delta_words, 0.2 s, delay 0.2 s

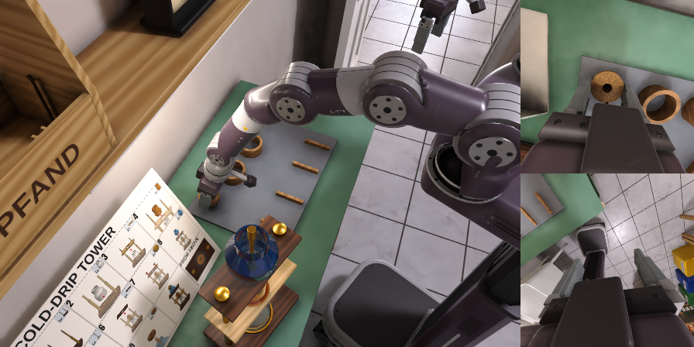R 447 625 938, 0 100 0, 67 0 74, 94. L -125 918 639, -23 97 10, 39 0 92, 56. Base. Camera 959, 1 79 61, 100 -1 0

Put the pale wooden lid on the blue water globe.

R right 1 L right 15 up 71 near 29 tipnear 1 ccw 4 tipright 3 close 6 B500500500
